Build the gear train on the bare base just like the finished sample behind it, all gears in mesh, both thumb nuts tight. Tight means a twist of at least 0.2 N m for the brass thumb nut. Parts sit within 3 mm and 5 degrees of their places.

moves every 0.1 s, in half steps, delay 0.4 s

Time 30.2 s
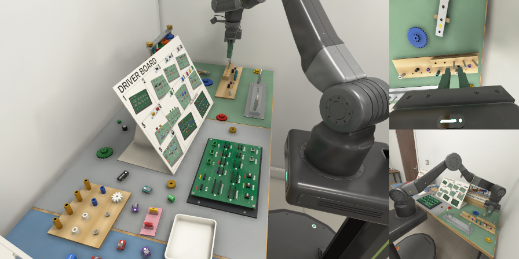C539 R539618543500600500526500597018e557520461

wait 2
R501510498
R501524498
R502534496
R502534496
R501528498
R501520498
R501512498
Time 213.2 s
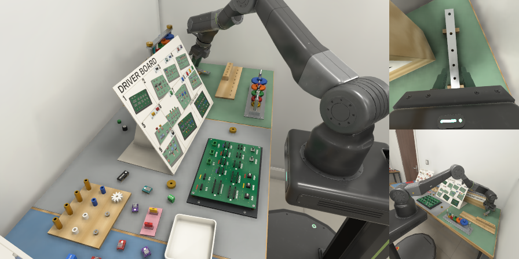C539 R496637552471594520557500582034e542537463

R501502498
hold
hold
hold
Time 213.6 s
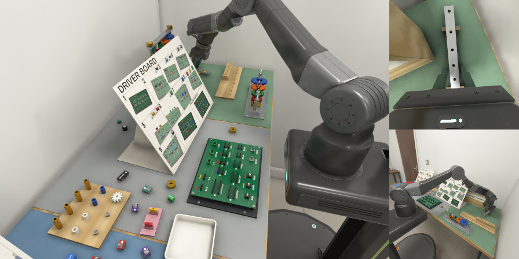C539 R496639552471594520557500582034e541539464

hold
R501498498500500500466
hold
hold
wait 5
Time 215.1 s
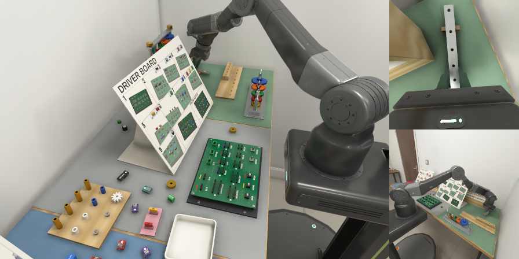C539 R496638552471594520557500582021e542537463

R536430456500510500500
R554442434500520500500
R568460417500532500500
R580476404500540500500
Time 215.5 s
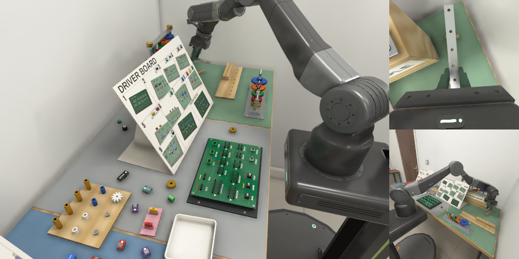C539 R497621551472594520558500582021e545526458

R586490401500546500500
R590496399500552500500
R588498398498556499500
R588498398498556499500
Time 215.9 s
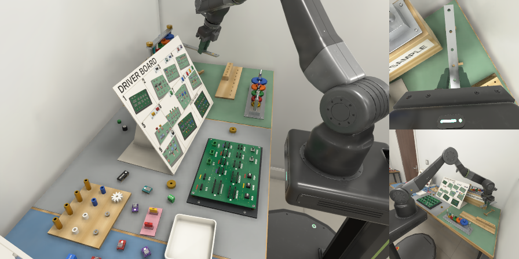C539 R507611539475594525569500573021e550510448

R588500398500556500500
R588500398500556500500
R584500400500552500500
R578500408500544500500
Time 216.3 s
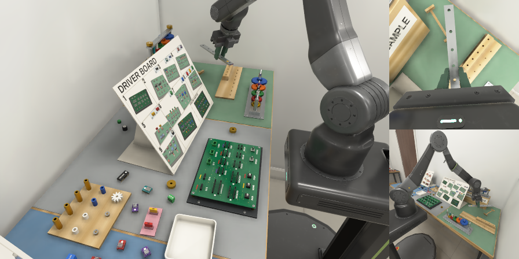C539 R528610515487594533593500537021e560492429

R567504418500536500500
R559508430498530499500
R547512444498522499500
R536518456500516500500
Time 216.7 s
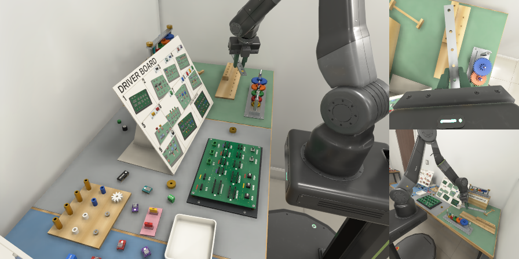C539 R547610493500593536600500499021e567484417

R523520470500510500500
R513520484500506500500
R506516494500504500500
R502512496
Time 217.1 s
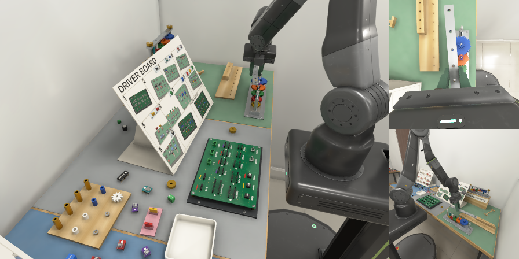C539 R559613480507594534598500479021e571481413

R499506497
hold
hold
R501498498
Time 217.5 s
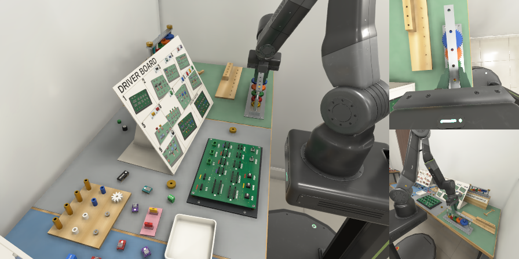C539 R561616477509594534597500475021e570482415

hold
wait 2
R500500500
R498502499500502500500
R498506499
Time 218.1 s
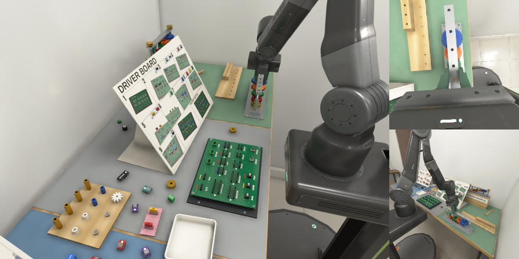C539 R561617477509594534597500475021e570483416

R501508498
R501510498
R501510498
R501510498
R501510498
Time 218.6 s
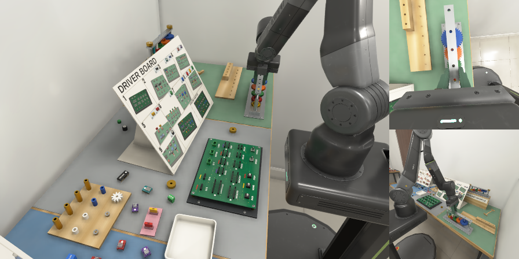C539 R561619477509594533596500474021e569483417

R501510498
R501510498
R501510498
R499510497
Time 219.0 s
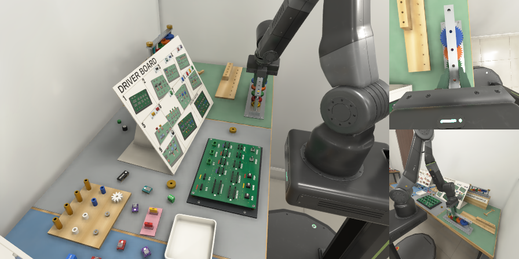C539 R561621477509594533596500474021e568484419

R499510497
R501508498
R501506498
hold
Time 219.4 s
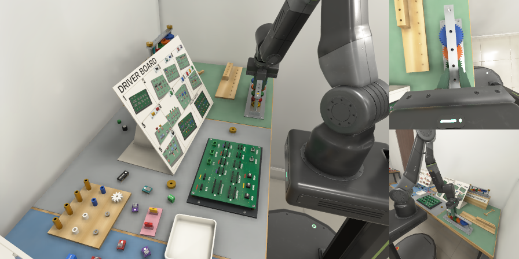C539 R561624477509594533597500474021e568486423

hold
hold
hold
R501502498500500500513
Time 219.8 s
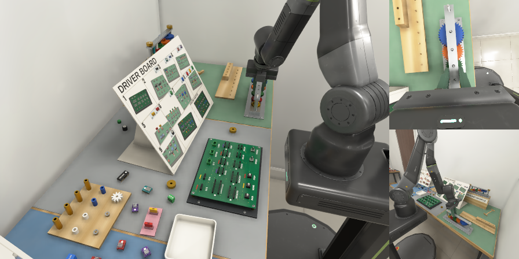C539 R561625477509594534596500474021e567487424

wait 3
R499490497
R498474495
R492460486500494500500
R480450471497480501500
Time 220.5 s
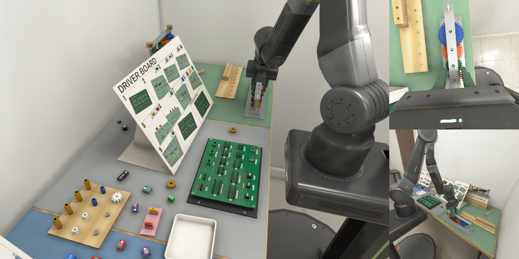C539 R561626477509594534596500474034e567487425

R469448456493462501500
R461460442491442500500
R458474436488430498500
R459484434486422497500
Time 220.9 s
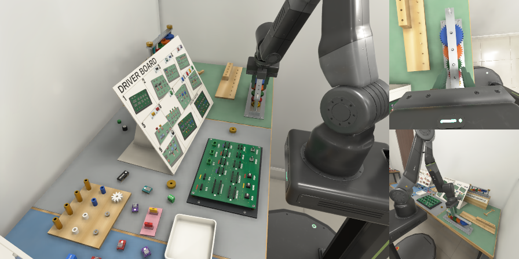C539 R560620475508594534597500477034e569482415

R459492434484418496500
R461496438484416491500
R463498439487416491500
R465502440488416489500
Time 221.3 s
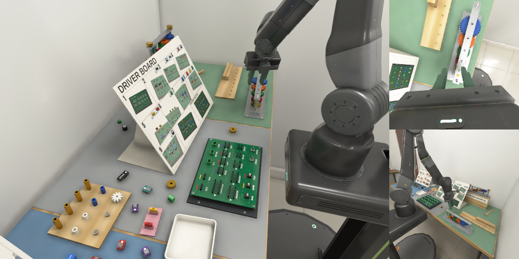C539 R551612463495596527598499521034e574477401

R466504438489416487500
R465506435492416486500
R465512435494418485500
R466526438496424486500
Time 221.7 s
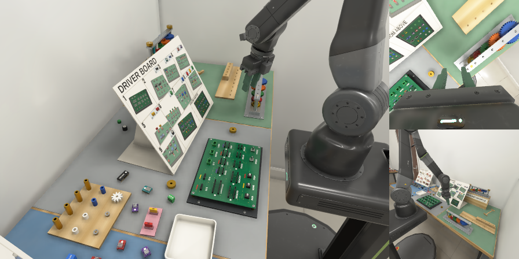C539 R543611449488599512567499574034e574477397

R467538443498434487500
R477544458499458493500
R487546474499482497500
R495538488
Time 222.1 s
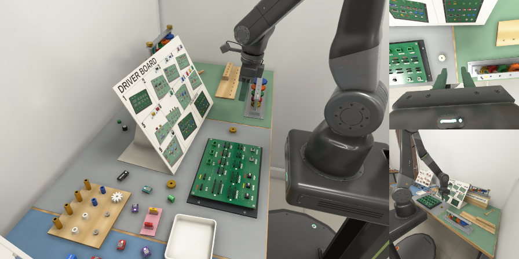C539 R537612437494600502519499598034e571477395

R499528497
R501516498
R501510498
hold
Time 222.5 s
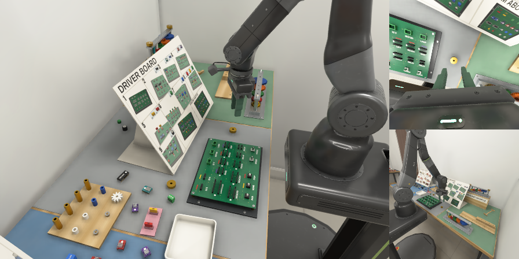C539 R531622428500600500486500599034e559481396

hold
hold
hold
hold
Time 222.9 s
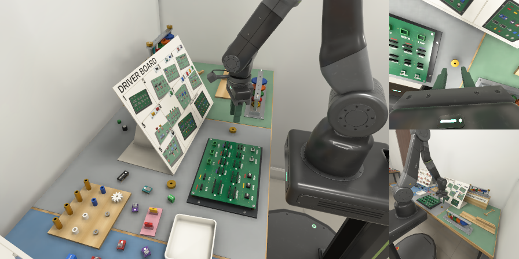C539 R531626428500600500486500599034e554483399

R501516503
R503534504
R501546503
R502548501
R502542501
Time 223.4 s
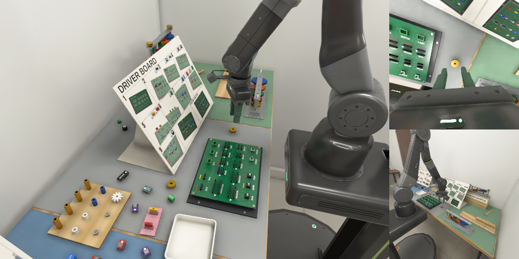C539 R531626428500600500486500599034e554483399

R500532500
R501522498
R501512498
R503504499
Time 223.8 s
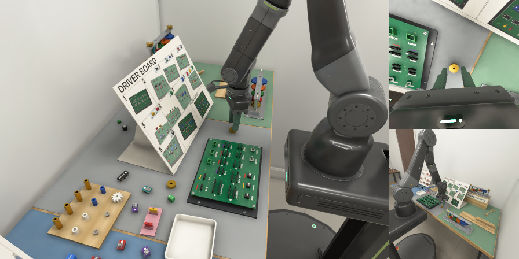C539 R531636428500600500486500599034e544488404

hold
hold
hold
hold
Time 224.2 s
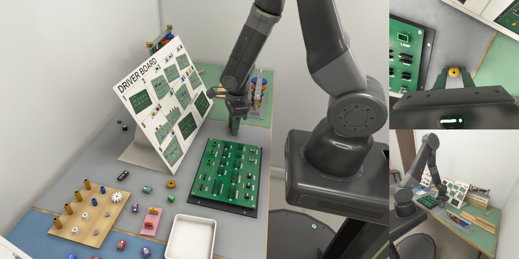C539 R531641429500600500486500599034e539492407

R501500498500498500466
hold
hold
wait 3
R500488500
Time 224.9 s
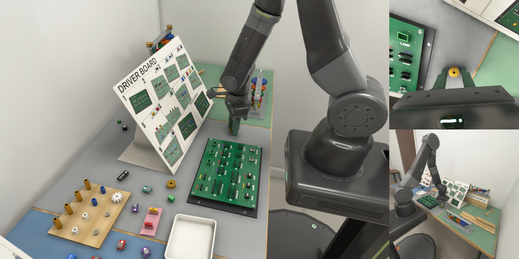C539 R531641428500600500485500599034e538493407

R500470500
R503444499
R503416499
R507404504500496500500
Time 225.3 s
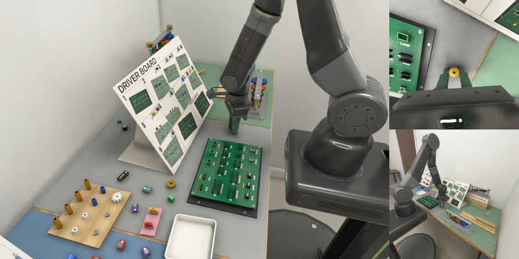C539 R531641428500600500485500599025e538493407

R515408515500490500500
R527424531500470500500
R539444542500440500500
R544464549501420498500
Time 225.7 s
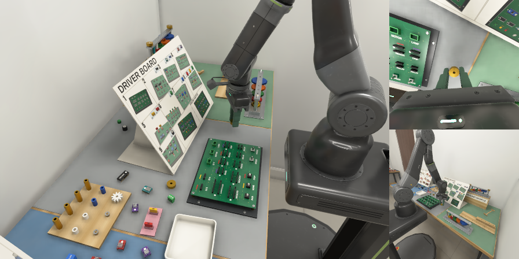C539 R531627429500600500485500599025e556482398

R546480550501412498500
R544492549501410498500
R542498548502408501500
R542502548502410501500
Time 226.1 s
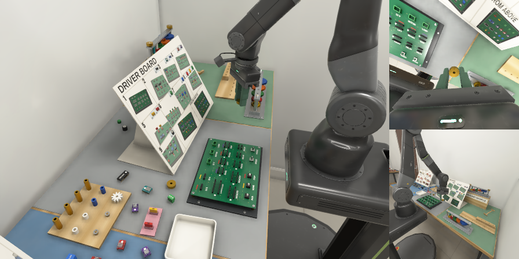C539 R537612436499600499454500589025e571477395

R544506549501412498500
R541512545501422498500
R533518536503438499500
R523522524502456501500
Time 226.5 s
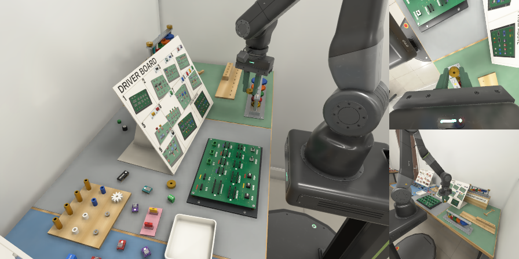C539 R546610445499600499413500549025e573477398

R512522511500472500500
R504516505500484500500
R502510501501490498500
R501506498
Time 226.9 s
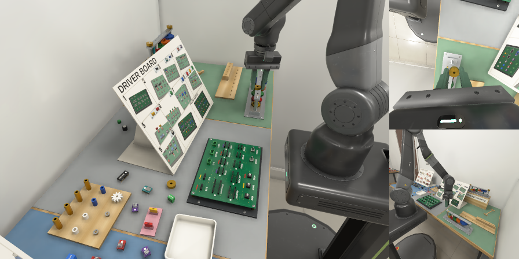C539 R555613456500600500401500490025e573479407

R499502497500498500500
hold
R501498498
hold
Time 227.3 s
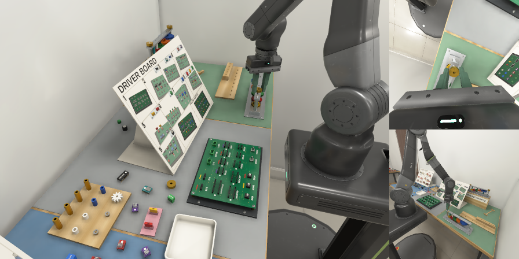C539 R556617457500600500402500478025e571480409

R501500498
R500502500
R500504500
R500508500
R501510498
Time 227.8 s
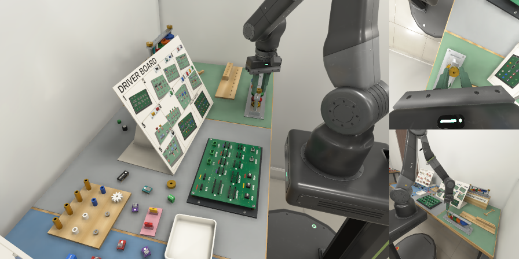C539 R556617457500600500402500478025e571480410

R499510497
R499510497
R501512498
R500508500
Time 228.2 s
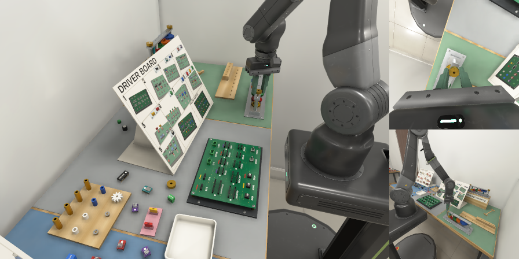C539 R556619457500600500402500478025e570481411

hold
hold
R500500500502544501500
R500500500502586501500
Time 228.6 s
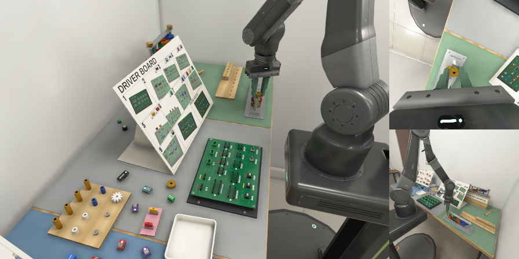C539 R556621457500600499402500478025e568482413

R500500500500602500500
R500500500500604500500
R503500499500604500500
R503500499500604500500
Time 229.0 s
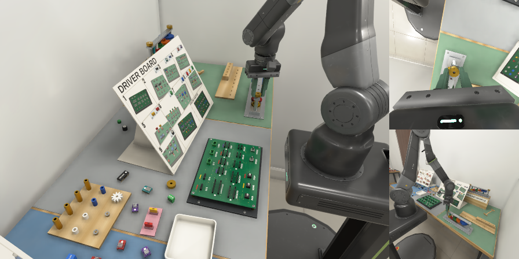C539 R556621457500600500400500500025e568482413

R503500499500604500500
R503500499500604500500
R503500499500604500500
R503500499501604498500
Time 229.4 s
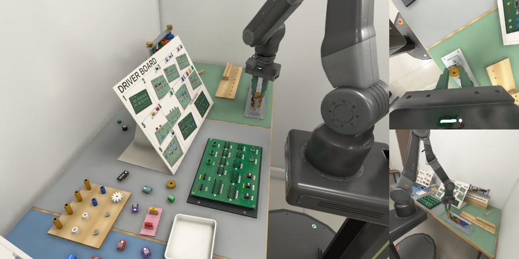C539 R556621457500600500435500576025e568482413

R503500499501604498500
R501500498500604500500
R501500498500604500500
R501500498500604500500
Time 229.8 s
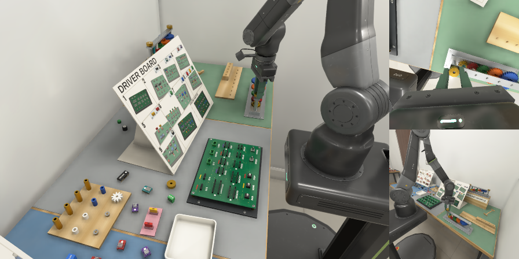C539 R556621457499600500498500600025e568482413

R501498498500604500500
R501498498500604500500
R501498498500604500500
R501498498500604500500
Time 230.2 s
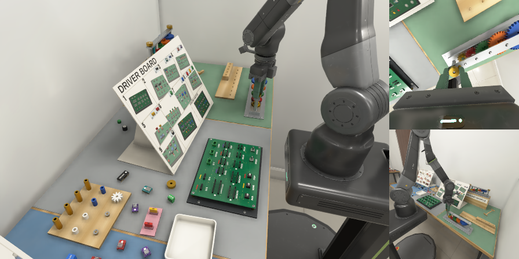C539 R556621457500600500568500573025e568482413

R501498498500604500500
R501498498500604500500
R501498498500604500500
R501498498500604500500
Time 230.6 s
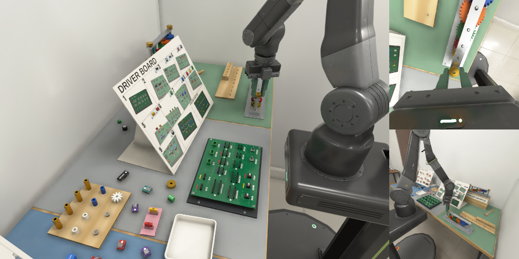C539 R556621457500600500600500495025e568482413

R501498498500604500500
R501498498500604500500
R501498498500604500500
R501498498500604500500
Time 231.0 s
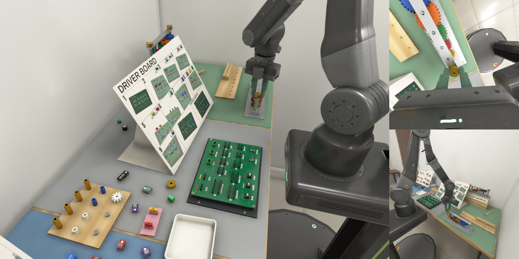C539 R556621457500600500567500426025e568482413

R501498498500604500500
R501498498500596500510
R501498498500562500500
hold
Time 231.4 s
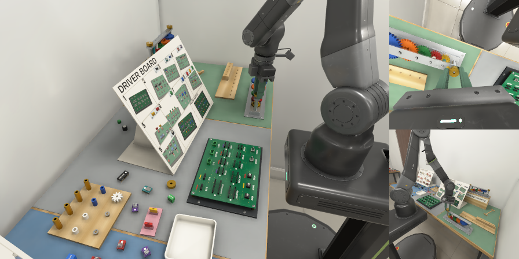C539 R556621457500600500506500400025e568482413

hold
hold
hold
R500500500500456500500
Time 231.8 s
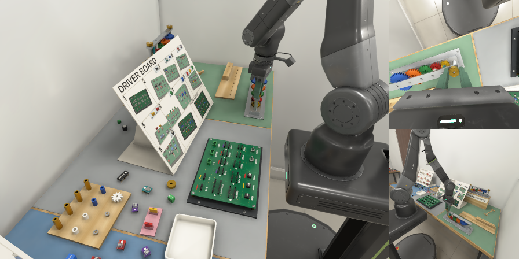C539 R556621457500600500451500413035e568482413

R500500500500414500500
R501500498500398500500
R501498498500396500500
R501498498500396500500
R501498498500396500500
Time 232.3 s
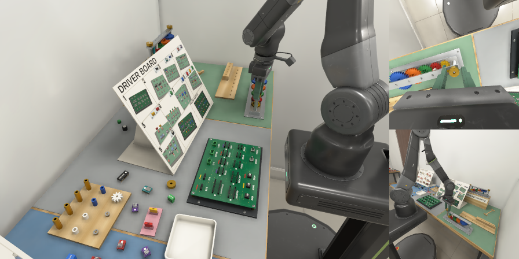C539 R556621457500600500472500404035e568482413

R501500498500396500500
R499500497500396500500
R499500497500396500500
R501498498500396500500
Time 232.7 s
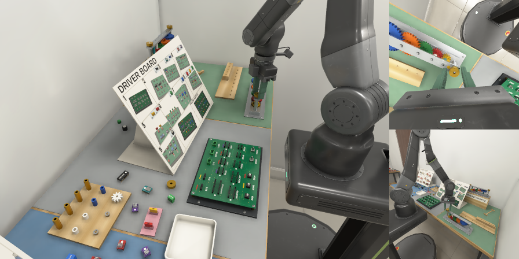C539 R556621457500600500547500412035e568482413

R501498498500396500500
R501500498500396500500
R501500498500396500500
R501500498500396500500
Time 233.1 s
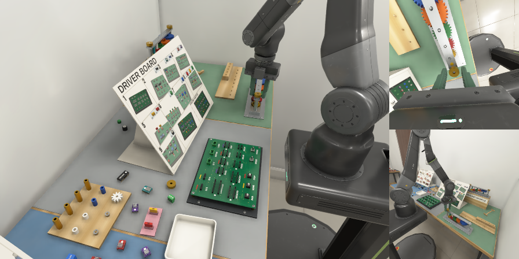C539 R556621457500600500592500461035e568482413

R500498500500396500500
R500498500500398500500
R501500498500398500500
R499500497500396500500
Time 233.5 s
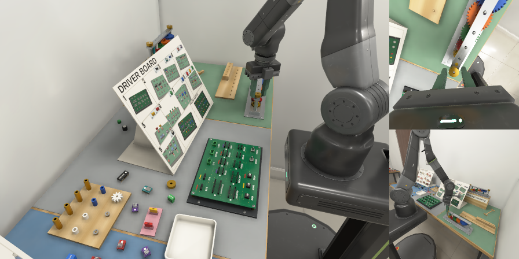C539 R556621457500600500589500546035e568482413

R499498497500396500500
R501498498500396500500
R501500498500396500500
R500500500500396500500
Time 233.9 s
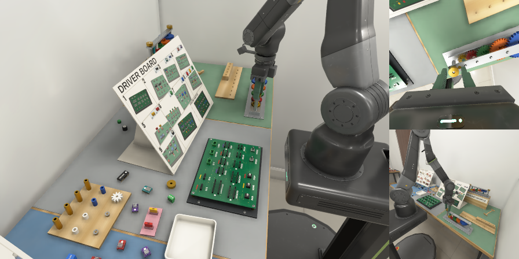C539 R556621457500600500532500595035e568482413

R500498500502396501500
R501498498502396501500
R501500498500396500500
R499500497500396500500
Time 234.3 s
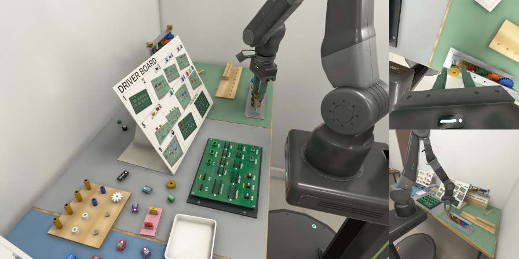C539 R556621457500600500465500594035e568482413

R499500497500396500500
R501498498500404500500
R501498498500440500500
R500498500502478501500
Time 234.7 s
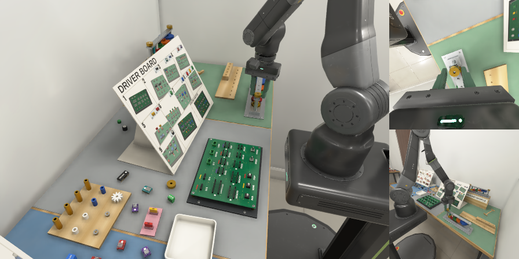C539 R556621457500600500409500542035e568482413

hold
R501500498500500500465
hold
hold
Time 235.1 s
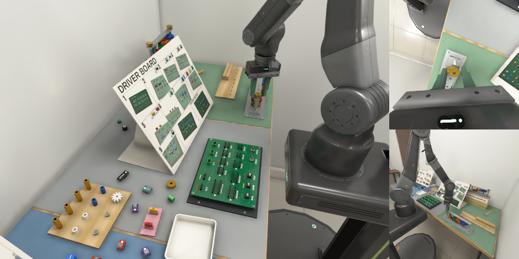C539 R556621457500600500402500480035e568482413

hold
hold
hold
hold
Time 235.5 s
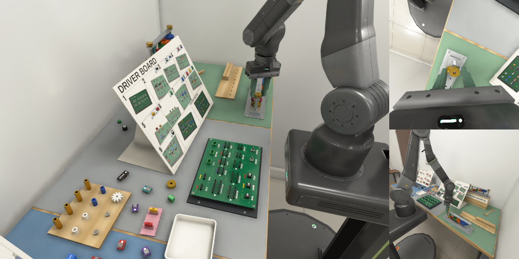C539 R556621457500600500403500478025e568482413

hold
R501498498500544500500
R501498498500586500500
R501498498500602500500
R501498498500604500500
R501498498500604500500
